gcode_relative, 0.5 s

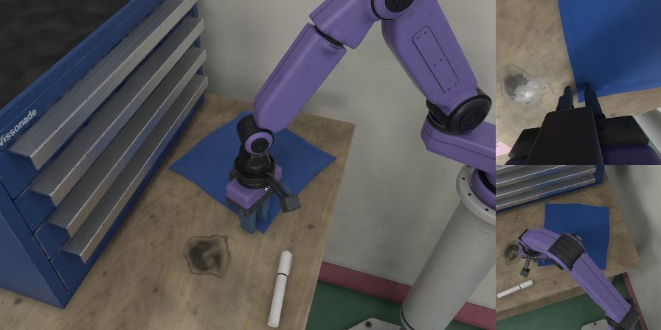R 428 166 15, 0 0 -100, -37 -93 0, 25. Camera 283 639 668, 22 -66 -71, -95 -32 0

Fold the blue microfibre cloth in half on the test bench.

G91 G1 X-3.0 Y-7.6 Z0.2 A0.0 B0.0 C0.0 S21.4
